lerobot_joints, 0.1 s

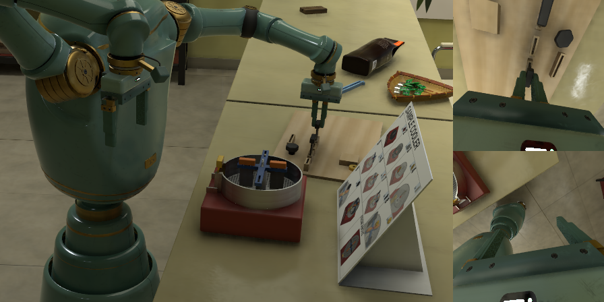R joints 30 141 -5 136 164 -85 50, 280 -337 310, 0 0 -100, 0 -100 0, 110. L joints 75 71 -72 99 115 -105 -22, 466 427 81, 0 0 -100, -99 -14 0, 12. Torso joints 294. Base. Camera 958 -1521 897, -33 84 -42, 92 39 5
{"right_j1.pos": 29.8, "right_j2.pos": 141.2, "right_j3.pos": -5.4, "right_j4.pos": 136.2, "right_j5.pos": 164.0, "right_j6.pos": -84.7, "right_j7.pos": 49.5, "right_grip.pos": 100, "left_j1.pos": 75.4, "left_j2.pos": 71.3, "left_j3.pos": -72.1, "left_j4.pos": 98.8, "left_j5.pos": 115.0, "left_j6.pos": -105.0, "left_j7.pos": -22.4, "left_grip.pos": 11, "t1.pos": 294.3, "forward.pos": 0.0, "left.pos": 0.0, "turn_left.pos": 0.0}

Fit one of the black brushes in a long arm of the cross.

{"right_j1.pos": 29.9, "right_j2.pos": 141.2, "right_j3.pos": -5.5, "right_j4.pos": 136.3, "right_j5.pos": 164.0, "right_j6.pos": -84.7, "right_j7.pos": 49.5, "right_grip.pos": 100, "left_j1.pos": 76.5, "left_j2.pos": 71.8, "left_j3.pos": -71.8, "left_j4.pos": 99.4, "left_j5.pos": 116.4, "left_j6.pos": -106.7, "left_j7.pos": -21.5, "left_grip.pos": 0, "t1.pos": 294.3, "forward.pos": 0.0, "left.pos": -0.1, "turn_left.pos": 0.0}
